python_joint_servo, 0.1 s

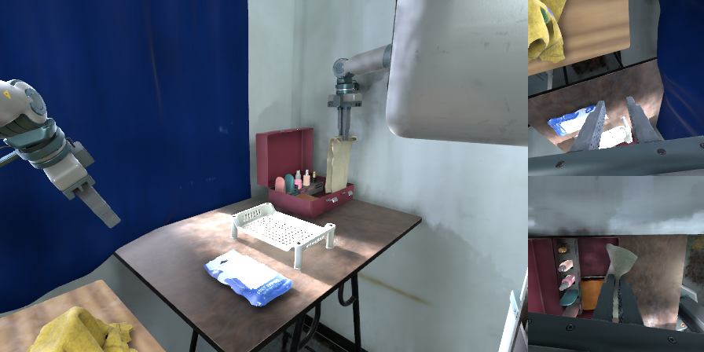R joints 48 89 -60 74 92 -81 99, 410 -781 271, -5 2 -100, -91 41 6, 8. L joints 72 39 -92 93 -87 49 -61, 643 90 211, 9 -54 -84, 93 -25 26, 39. Torso joints 878. Base. Camera 70 454 461, 47 -84 -27, -87 -49 1
right.servo_j([0.846, 1.548, -1.055, 1.298, 1.614, -1.419, 1.736])
right.gripper.move(0.008)
left.servo_j([1.265, 0.683, -1.597, 1.631, -1.520, 0.856, -1.070])
left.gripper.move(0.039)
torso.move(0.878)
base.move(0.000, 0.000, 0.000)

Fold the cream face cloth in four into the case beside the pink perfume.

right.servo_j([0.806, 1.543, -1.082, 1.293, 1.625, -1.351, 1.747])
right.gripper.move(0.005)
